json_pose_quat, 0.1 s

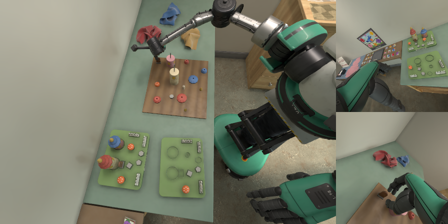R 480 -600 102, -4 -7 -100, -39 -92 8, 19, tips 15 30 124, 24 64 125, 7 64 125, -10 40 66, -21 39 60. L 439 152 361, 0 0 -100, -100 0 0, 96, tips 15 12 123, 21 -106 124, 4 -106 125, -13 -107 122, -28 -104 102. Base. Camera 655 30 797, -12 -37 -92, -92 39 -3
{"right": {"position": [0.480, -0.600, 0.102], "rotation": [0.040, 0.979, -0.199, -0.010], "gripper": 0.019, "thumb": [0.015, 0.030, 0.124], "index": [0.024, 0.064, 0.125], "middle": [0.007, 0.064, 0.125], "ring": [-0.010, 0.040, 0.066], "little": [-0.021, 0.039, 0.060]}, "left": {"position": [0.439, 0.152, 0.361], "rotation": [0.000, 0.707, -0.707, 0.000], "gripper": 0.096, "thumb": [0.015, 0.012, 0.123], "index": [0.021, -0.106, 0.124], "middle": [0.004, -0.106, 0.125], "ring": [-0.013, -0.107, 0.122], "little": [-0.028, -0.104, 0.102]}, "base": [0.000, 0.000, 0.000]}

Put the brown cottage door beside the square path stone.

{"right": {"position": [0.472, -0.622, 0.089], "rotation": [0.042, 0.974, -0.222, -0.008], "little": [-0.021, 0.039, 0.059]}, "left": {"position": [0.438, 0.153, 0.361]}}
